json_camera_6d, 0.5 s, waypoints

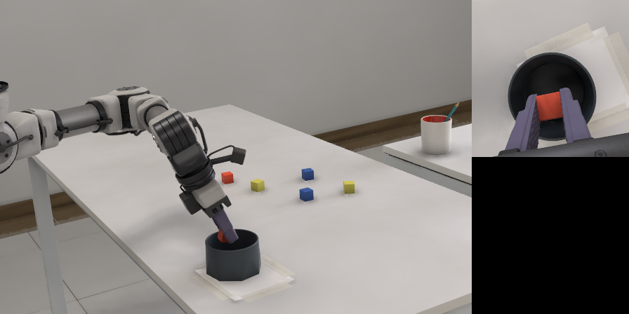R -15 142 1402, 41 81 41, 35 27 -90, 23. Camera 638, -7 -95 -30
{"arm": {"position": [-0.015, 0.142, 1.402], "rotation": [0.839, -0.514, 0.175, 0.351, 0.268, -0.897], "gripper": 0.023}}

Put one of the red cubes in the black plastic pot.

{"arm": {"position": [-0.010, 0.189, 1.417], "rotation": [0.869, -0.453, 0.201, 0.347, 0.266, -0.899], "gripper": 0.037}}
